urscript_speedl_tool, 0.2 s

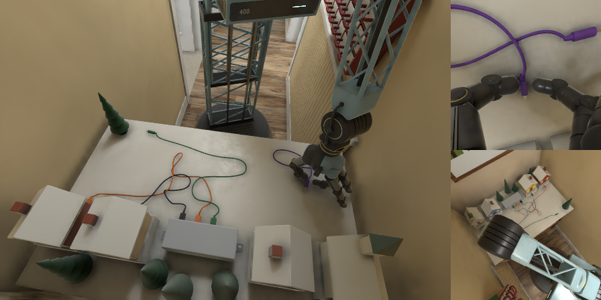R 308 662 307, 2 100 -9, 84 -7 -53, 17, tips 0 -21 157, 30 121 160, 0 19 160, -30 118 162. Base. Camera 676, 2 84 54, 100 -2 0

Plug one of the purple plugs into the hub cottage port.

speedl(in_tool([0.000, 0.000, 0.000, 0.00, 0.00, 0.00]), a=5)
rq_move(226)
set_thumb([0.000, 0.000, 0.000])
set_index([0.000, 0.007, -0.008])
set_middle([0.000, 0.000, 0.000])
set_ring([0.000, 0.010, -0.004])
set_base([0.000, 0.000, 0.00])
